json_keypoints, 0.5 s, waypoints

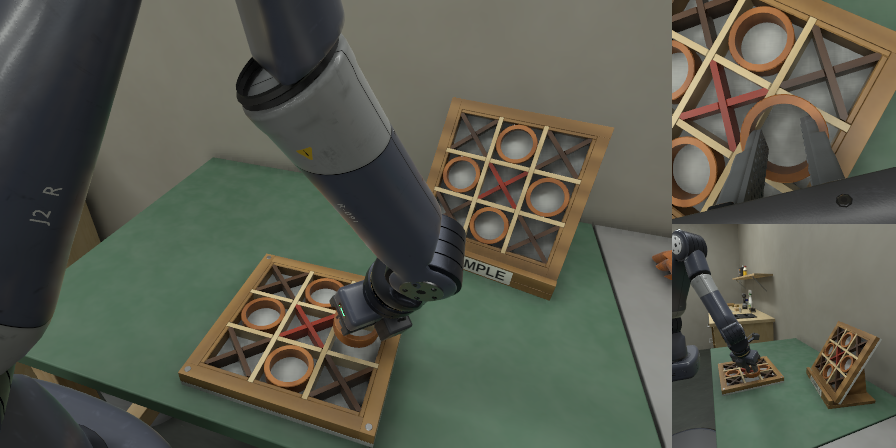R 400 -218 59, 34 35 -87, 71 -71 -1, 30. Base. Camera -3 -308 506, 78 25 -57, 32 -95 2
{"arm": {"points": [358.8, -259.4, 164.2, 382.0, -199.9, 59.6, 417.2, -235.3, 59.2]}, "base": [0.0, 0.0, 0.000]}

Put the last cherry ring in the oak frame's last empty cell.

{"arm": {"points": [356.3, -261.0, 159.5, 378.2, -201.4, 54.4, 414.8, -237.8, 54.1]}, "base": [0.0, -0.1, 0.000]}
